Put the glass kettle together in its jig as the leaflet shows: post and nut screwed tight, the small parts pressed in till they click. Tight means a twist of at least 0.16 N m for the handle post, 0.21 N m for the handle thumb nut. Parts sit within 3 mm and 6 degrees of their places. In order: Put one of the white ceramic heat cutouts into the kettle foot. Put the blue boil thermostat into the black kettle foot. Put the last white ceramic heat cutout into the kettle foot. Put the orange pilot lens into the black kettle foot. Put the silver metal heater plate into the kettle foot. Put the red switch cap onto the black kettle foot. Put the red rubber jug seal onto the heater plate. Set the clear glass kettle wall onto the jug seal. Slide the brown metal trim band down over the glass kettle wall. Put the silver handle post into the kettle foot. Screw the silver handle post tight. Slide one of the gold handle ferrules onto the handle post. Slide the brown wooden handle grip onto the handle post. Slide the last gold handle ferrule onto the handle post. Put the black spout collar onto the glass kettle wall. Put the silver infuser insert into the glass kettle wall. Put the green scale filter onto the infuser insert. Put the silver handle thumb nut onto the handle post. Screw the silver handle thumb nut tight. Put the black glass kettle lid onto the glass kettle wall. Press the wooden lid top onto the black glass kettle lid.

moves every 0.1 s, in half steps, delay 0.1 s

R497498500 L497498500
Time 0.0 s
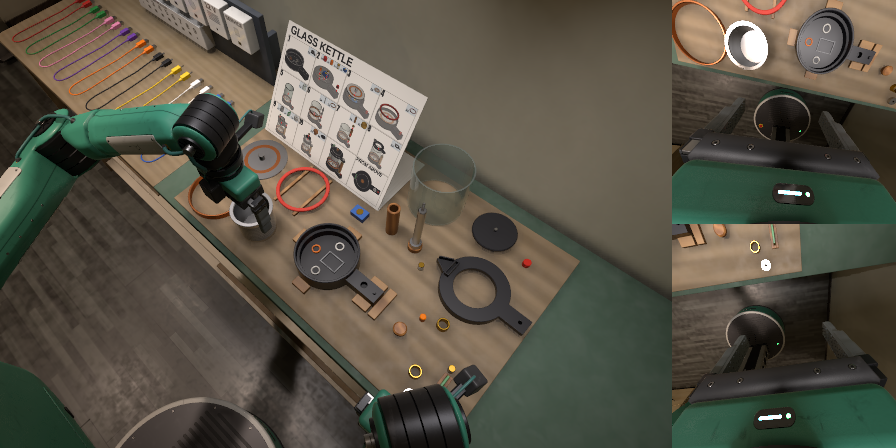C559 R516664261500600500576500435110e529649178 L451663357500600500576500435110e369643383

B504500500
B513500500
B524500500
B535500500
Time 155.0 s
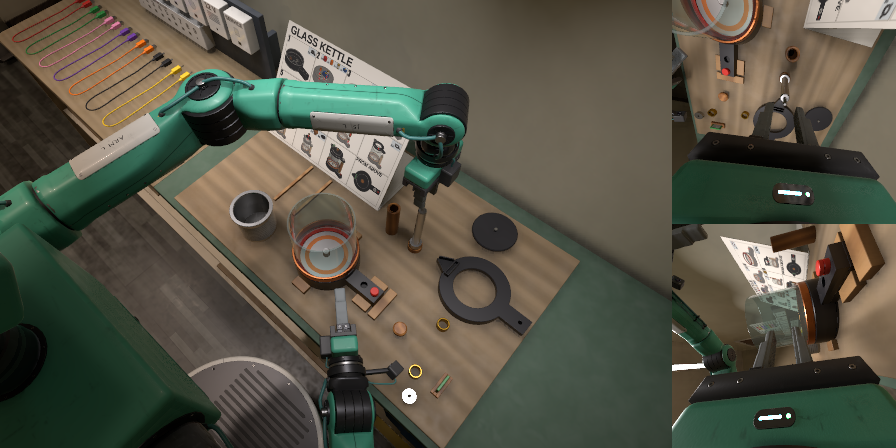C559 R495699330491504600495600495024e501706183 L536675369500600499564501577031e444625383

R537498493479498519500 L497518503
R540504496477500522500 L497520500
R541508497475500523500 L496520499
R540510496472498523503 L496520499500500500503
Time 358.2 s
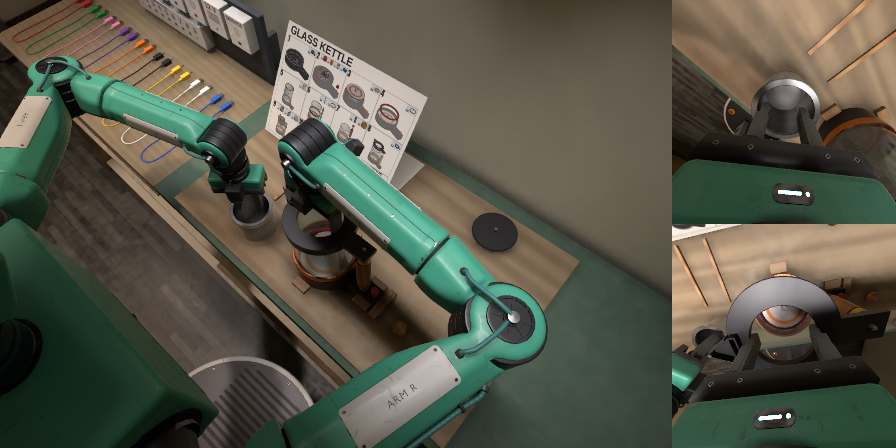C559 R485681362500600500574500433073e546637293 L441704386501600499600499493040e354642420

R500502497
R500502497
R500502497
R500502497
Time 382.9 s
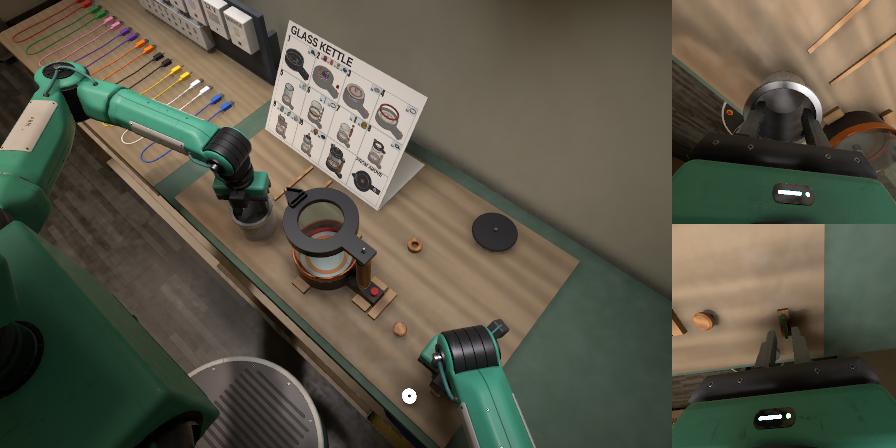C559 R542715292500600500574500433022e552643200 L442710385501600499600499493054e355645420

hold
R497498500
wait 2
R497498500
R496498502
hold
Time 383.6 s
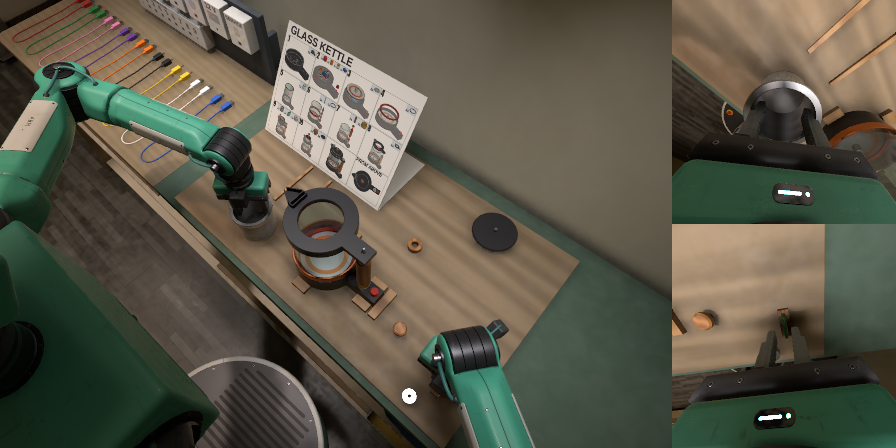C559 R542715292500600500574500433022e553644201 L442710385501600499600499493054e355645420

hold
hold
L497498500500500500506
R499500499500500500503 L497498500500500500521
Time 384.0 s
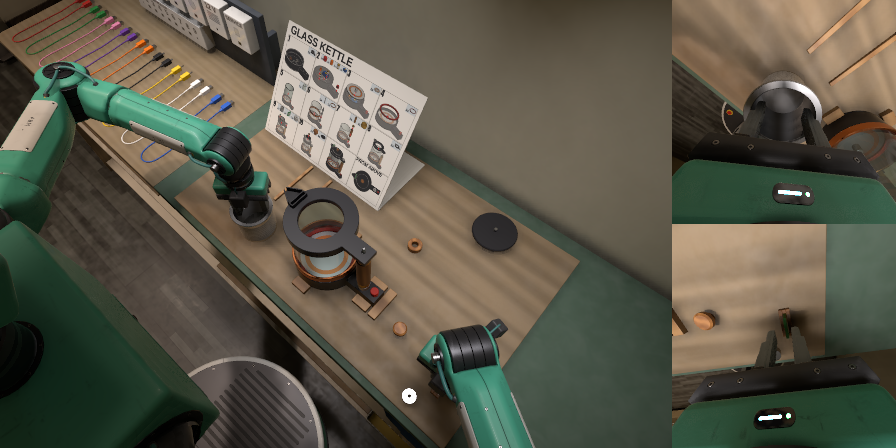C559 R542715292500600500574500433022e553644201 L442710385501600499600499493060e355645420

R499504499
R500508497501500499493 L497500497
R501510499
R501510499500500500492
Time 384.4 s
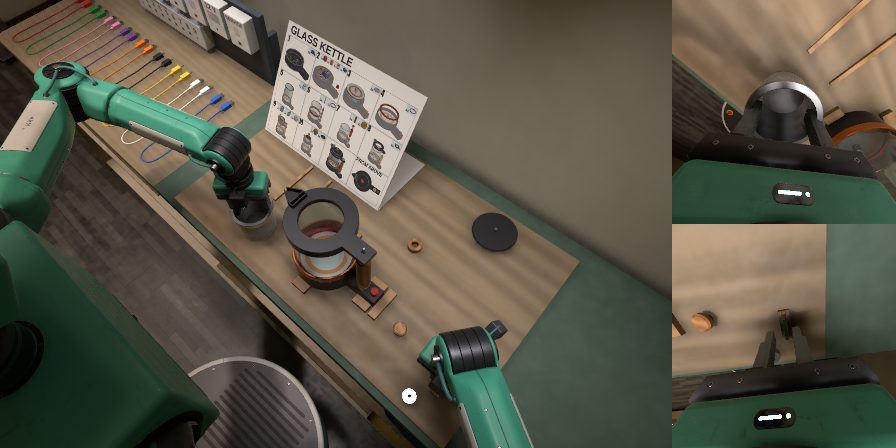C559 R542717292500600501574500433025e552644200 L442710385501600499600499493063e355645420

R500510500
R499510499
R499508499
R499508499
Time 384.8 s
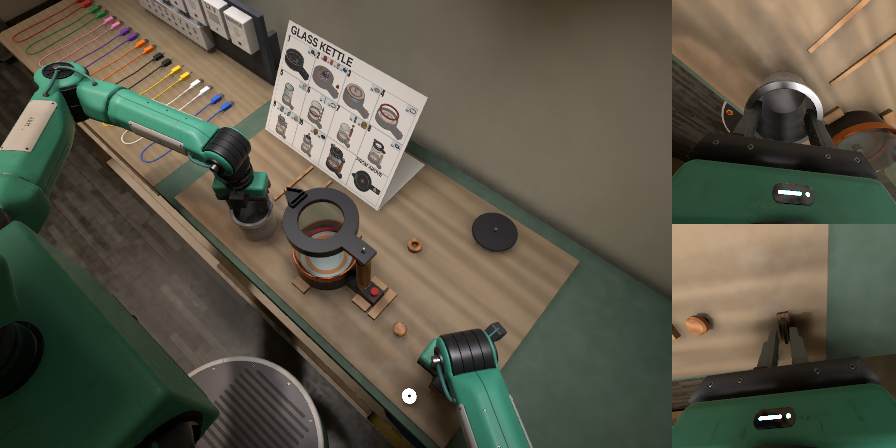C559 R542720292500600500574500433017e553645201 L442710385501600499600499493063e355645420

R499508499
R499506499
R497502500500500500503
R497500500
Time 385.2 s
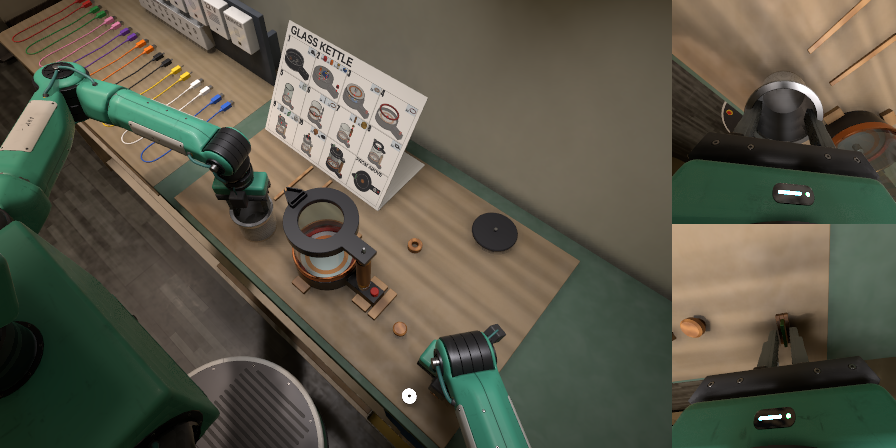C559 R542721291500600500574500433020e553645201 L442710385501600499600499493063e355645420

R497500500500500500496
hold
hold
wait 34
R501498499500502500503 L497498500
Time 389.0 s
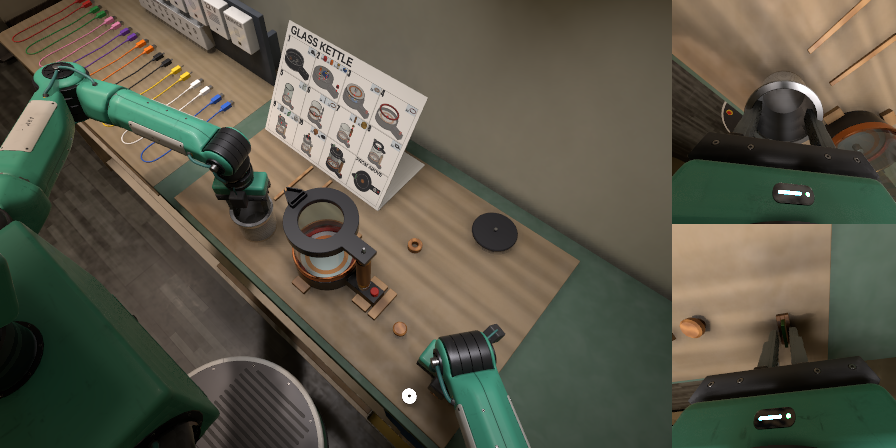C559 R542722292500600500574500433016e553645201 L442710385501600499600499493063e355646420

R503500500 L497496500
R503500500501502499495 L499492499
L499490499
L499486499
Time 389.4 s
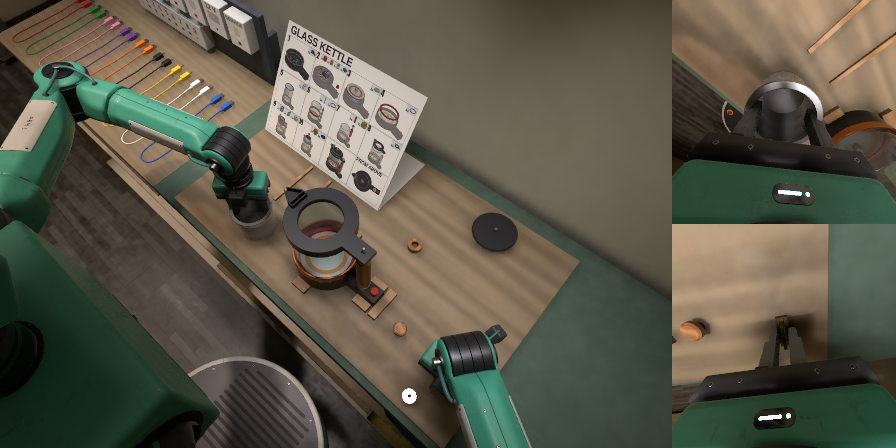C559 R543722292500600501573500432014e552645201 L442709385501600499600499493063e355645420

R496498499500500500486 L497484500
L497484500
L499484499
L499484499
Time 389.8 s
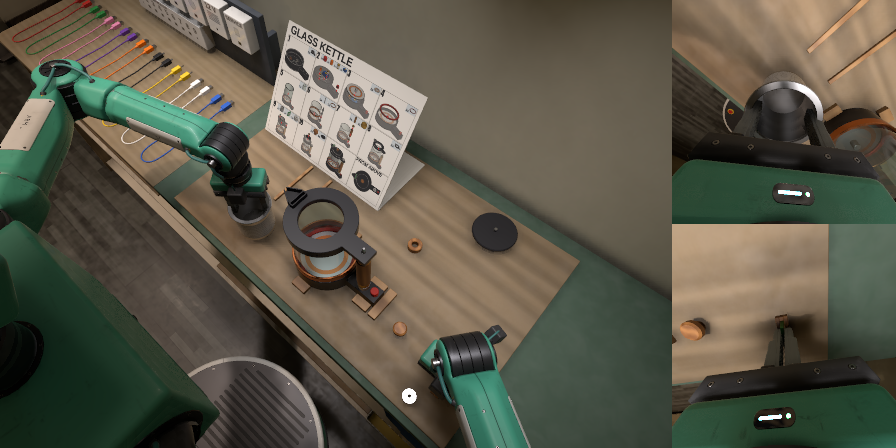C559 R543722292500600501573500432004e552645201 L442706385501600499600499493063e355644420

L499486499
L497486500
L497488500
L497492500
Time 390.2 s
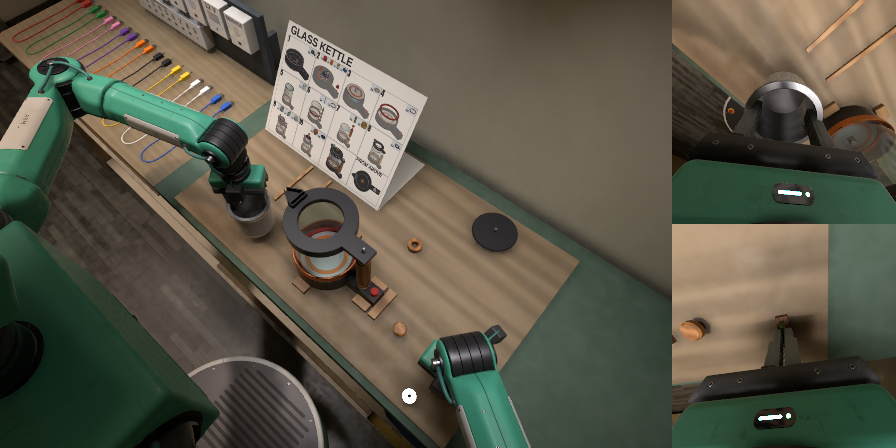C559 R543722292500600501573500432004e552645201 L442703385501600499600499493063e355643420

L499494499
hold
hold
hold
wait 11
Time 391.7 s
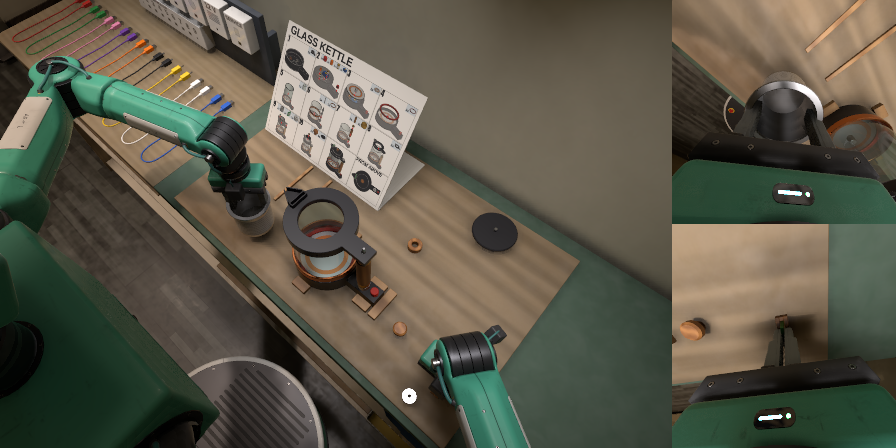C559 R543722292500600501573500432004e552645201 L442703385501600499600499493063e355642420

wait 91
L499494499
L499486499
L500474500
L501464499
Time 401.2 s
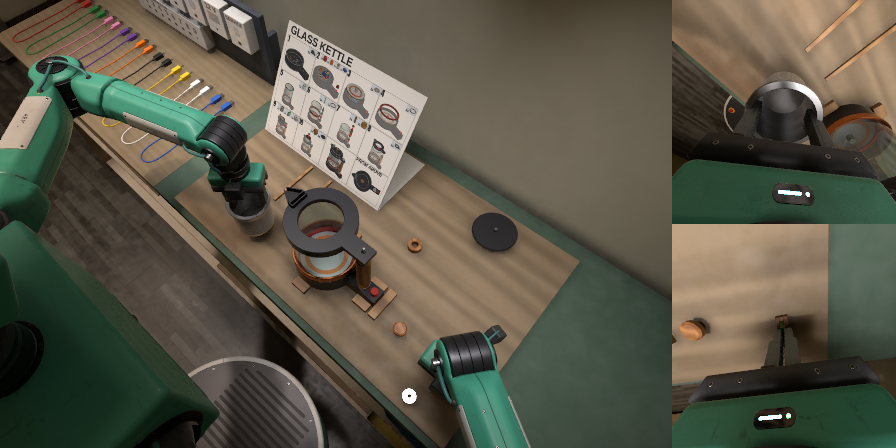C559 R543722292500600501573500432004e552645201 L442701385501600499600499493063e355641420

L504450496
L504442496
L504436496
L504436496
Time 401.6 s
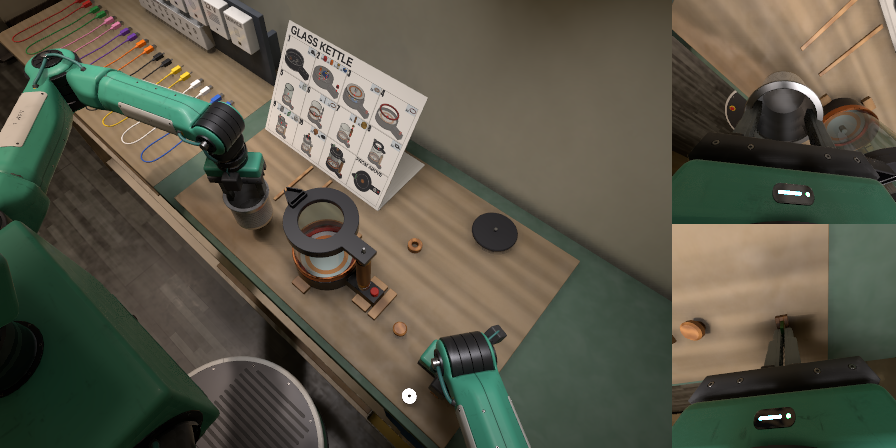C559 R543722292500600501573500432004e552645201 L443690385501600499600499493063e357637420

L505434494e516466504
L505434494e513464501
L506434497
L507436496
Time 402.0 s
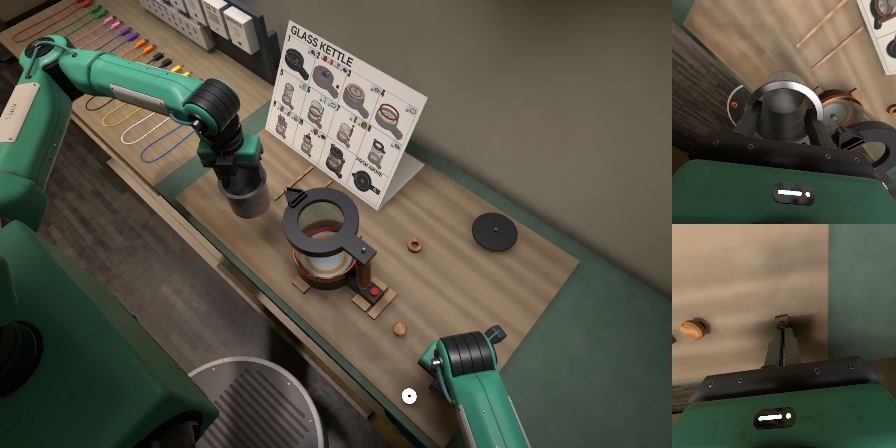C559 R543722292500600501573500432004e552645201 L444676384501600499600499493063e359629421

L514438491
L524446487
L532454484
L540458480
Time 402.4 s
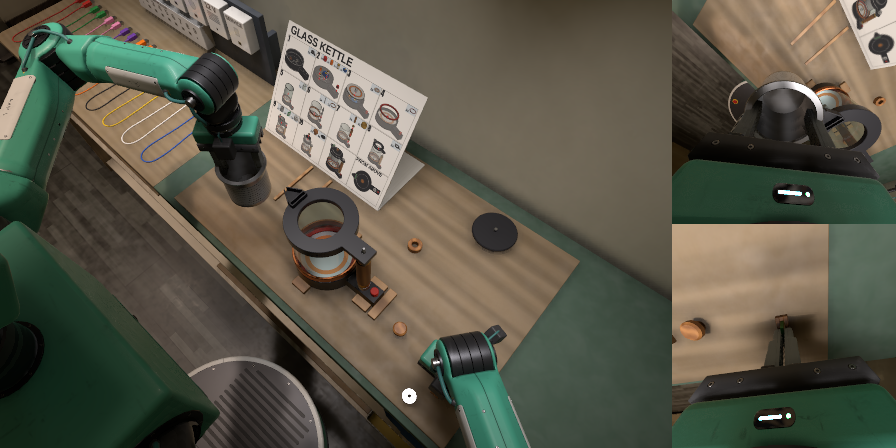C559 R543722292500600501573500432004e552645201 L449664382501600499600499493063e366624421

L545466476
L547470473
L547474470e562476490
L547478470
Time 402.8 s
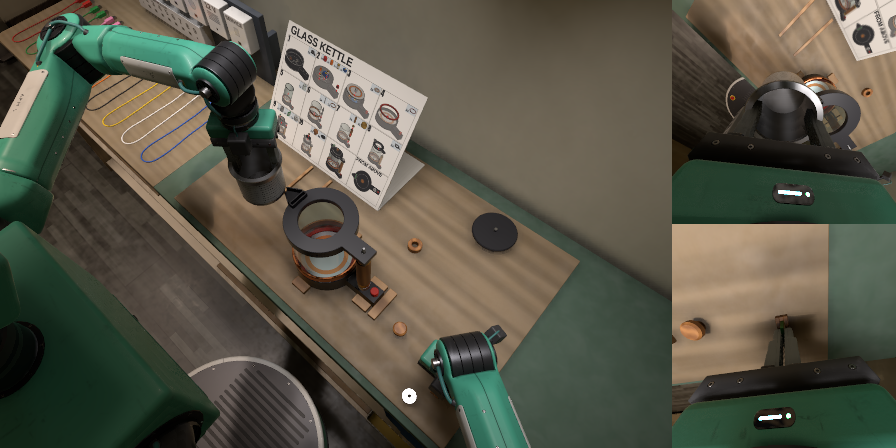C559 R543722292500600501573500432004e552645201 L459657377500600499600500493063e379619419

L549486469
L550492470
L550498470
L547502470
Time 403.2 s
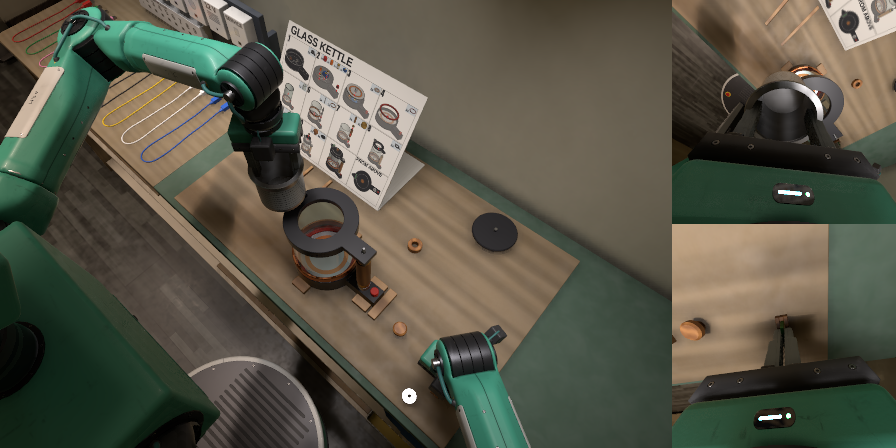C559 R543722292500600501573500432004e552645201 L470655370500600499600500493063e392617416

L545504473
L542504476
L533508479
L525510482
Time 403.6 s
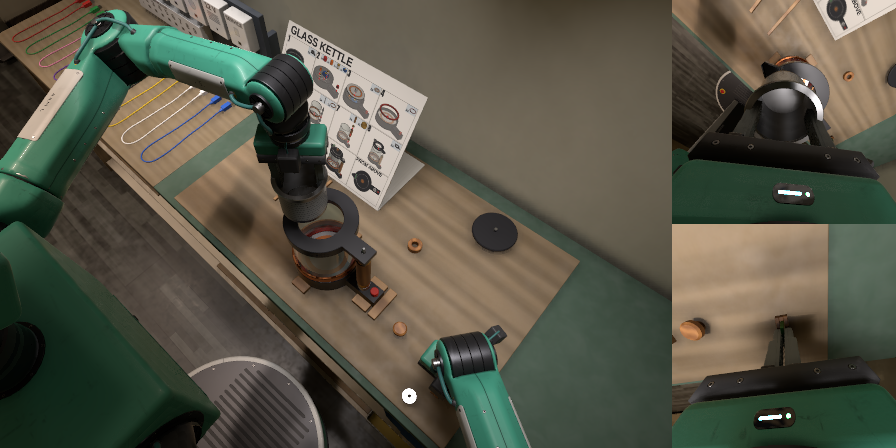C559 R543722292500600501573500432004e552645201 L480656365500600499600500493063e402617413

L518512487
L511512491
L507510493
L505508494
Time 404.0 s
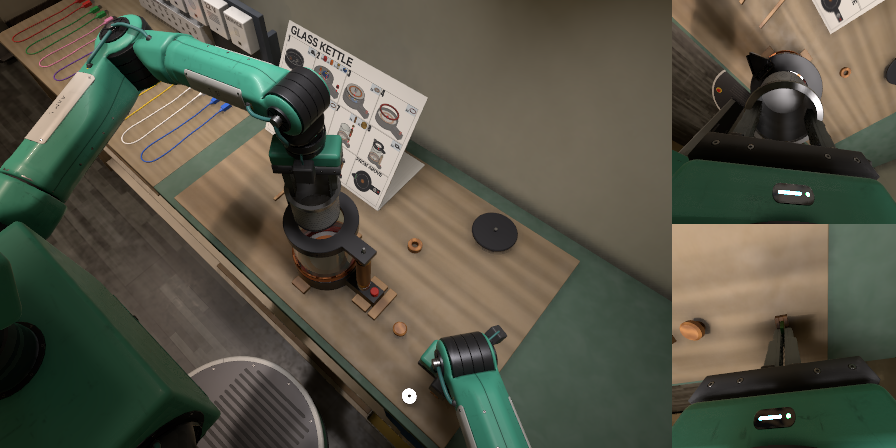C559 R543722292500600501573500432004e552645201 L484659362500600499600500493063e406618411

L503506497
L500504497
hold
hold
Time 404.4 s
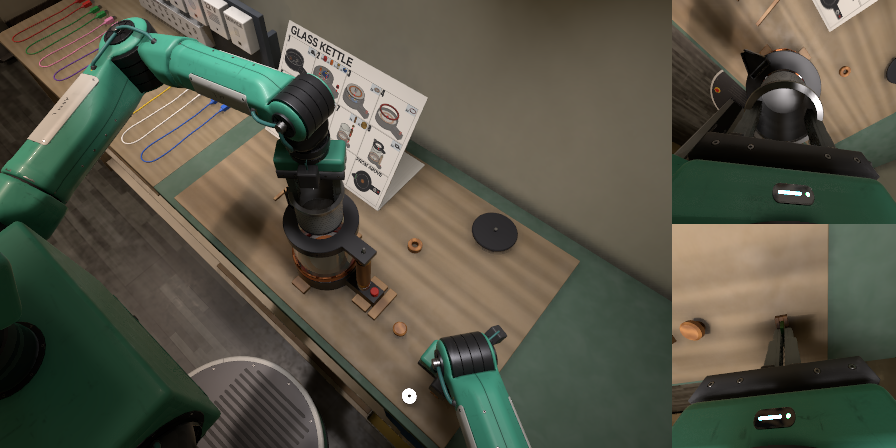C559 R543722292500600501573500432004e552645201 L485661362501600499600499493063e407619411

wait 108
L497500500
L497504500
L496508499
L496510499
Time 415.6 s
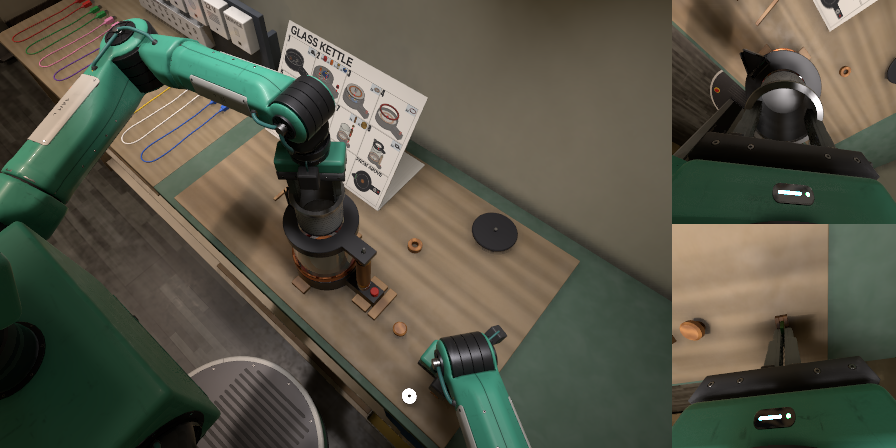C559 R543722292500600501573500432004e552645201 L485662361501600499600499493063e407620411

L497510500
L497510500
L497508500
L497508500
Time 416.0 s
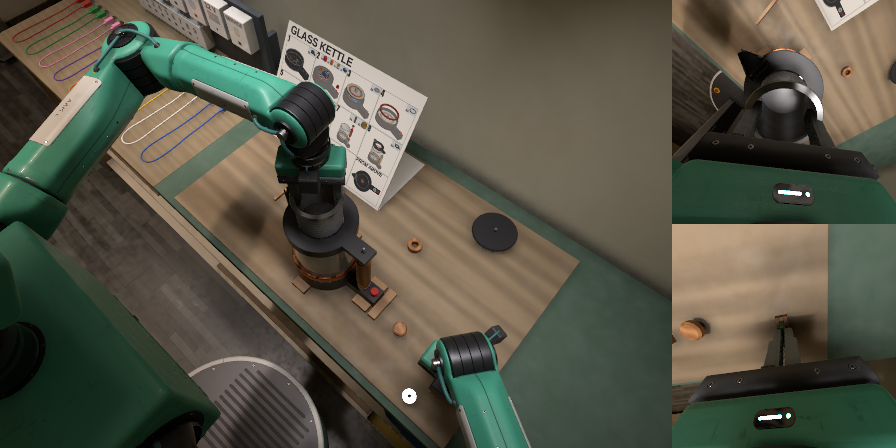C559 R543722292500600501573500432004e552645201 L485665361500600499600500493063e407621411

L497508500
L497508500
L499508499
L499510499
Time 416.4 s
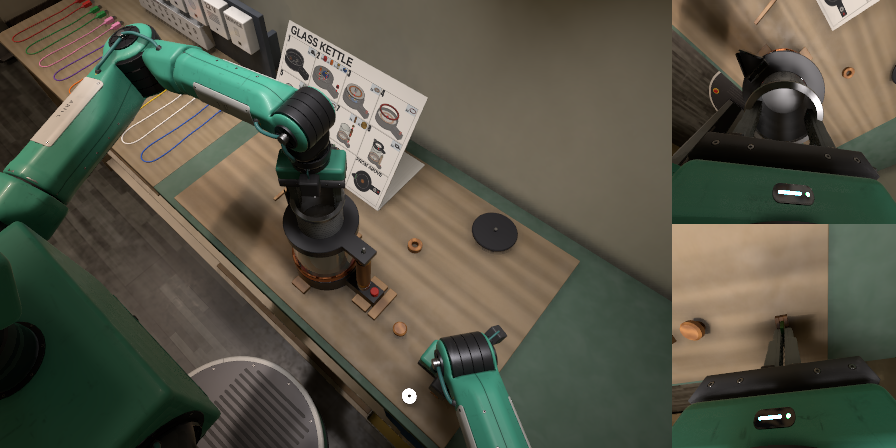C559 R543722292500600501573500432004e552645201 L485667362501600499600499493063e407622412

L496510499
L496508499
L497508500
L497508500
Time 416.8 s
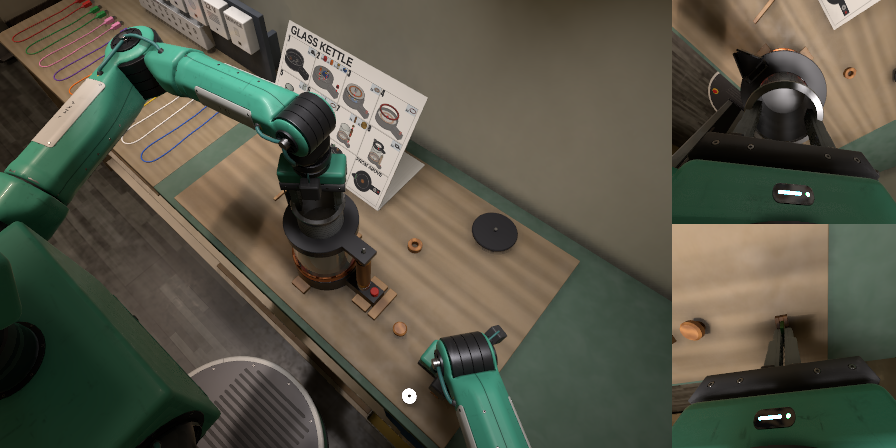C559 R543722292500600501573500432004e552645201 L485669361501600499600499493063e407624412

L497508500
L497508500
L496510499
L496510499
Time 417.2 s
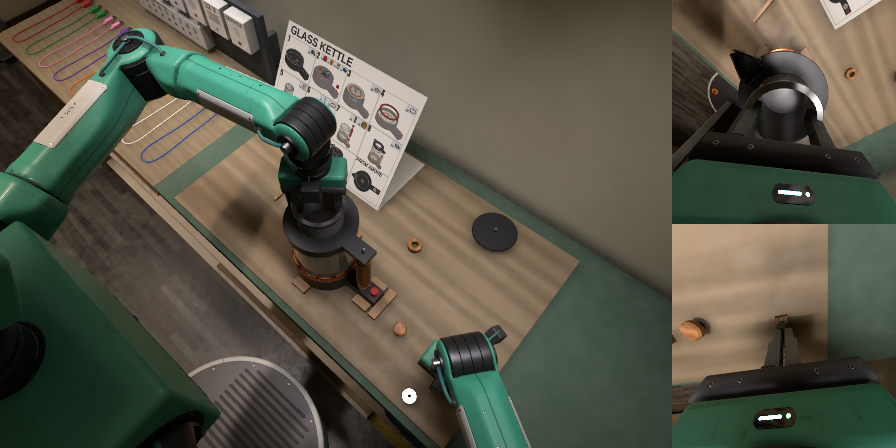C559 R543722292500600501573500432004e552645201 L485672361501600499600499493063e407625412

L497508500
L499508499
L497508500
L497508500
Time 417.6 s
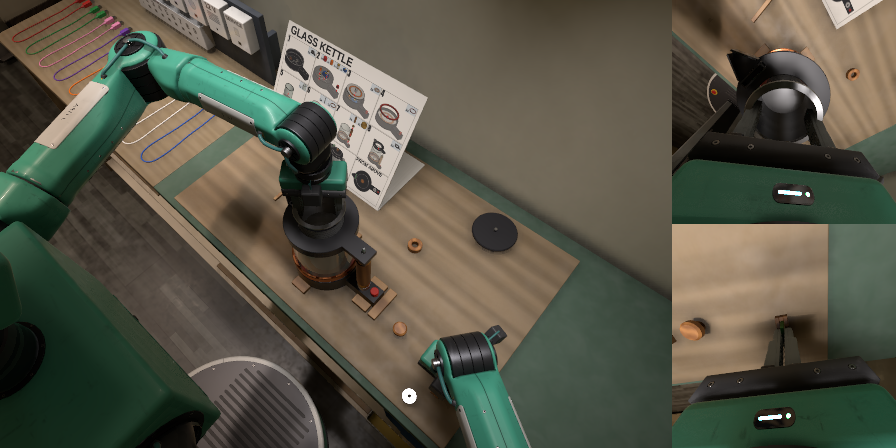C559 R543722292500600501573500432004e552645201 L485674361500600499600499493063e407626412

L497508500
L497510500e500500500
L497510500
L497510500
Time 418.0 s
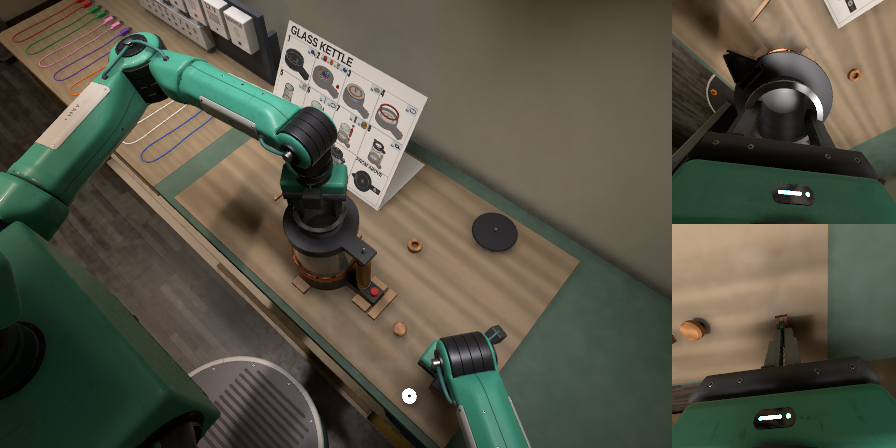C559 R543722292500600501573500432004e552646201 L485676362501600499600499493063e407626412

L496510499
L496508499
L496508499
L497508500
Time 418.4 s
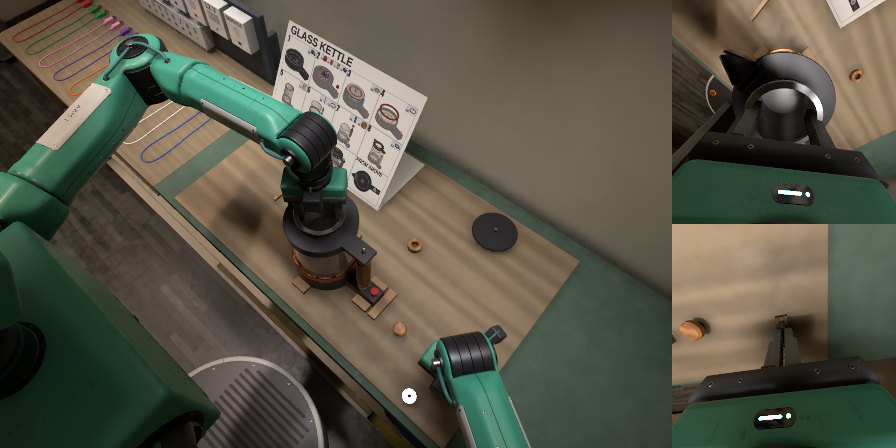C559 R543722292500600501573500432004e552646201 L485679361501600499600499493063e406628412

L497508500
L497508500
L497510500
L497510500
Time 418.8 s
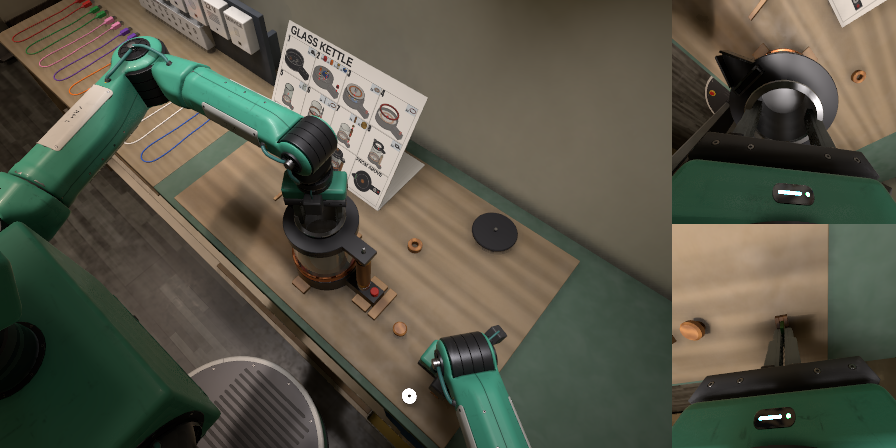C559 R543722292500600501573500432004e552646201 L485681361501600499600499493063e406629412

L497508500
L496506499
L496504499
L497504500
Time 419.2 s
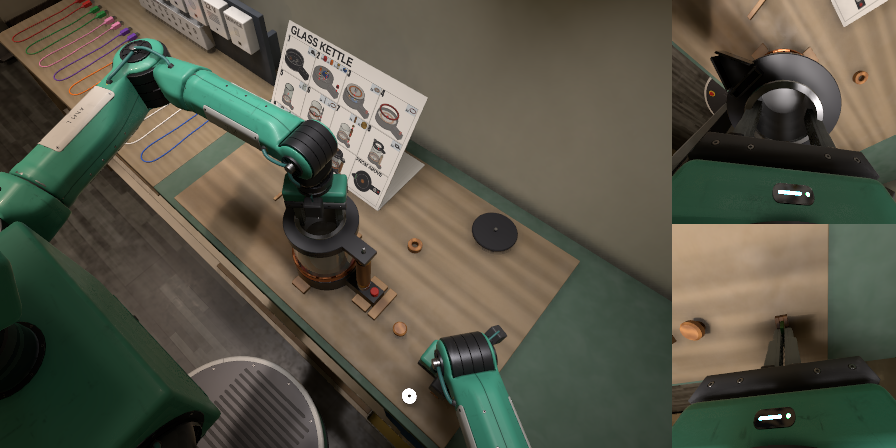C559 R543722292500600501573500432004e552646201 L485683361501600499600499493063e406630412

hold
L497502500
L499502499
L499502499
